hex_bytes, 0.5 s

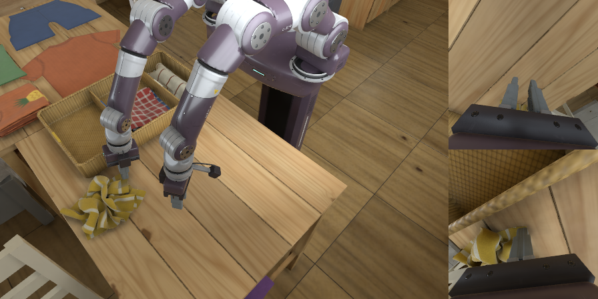R -324 816 530, -14 98 -14, 87 19 45, 0. L -126 736 394, -10 99 -9, -19 -11 -98, 24. Base. Camera 831, 0 79 61, 100 1 0

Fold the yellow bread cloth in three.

7FD9047AA7F6806800FFF800800800800800800BFC800800800
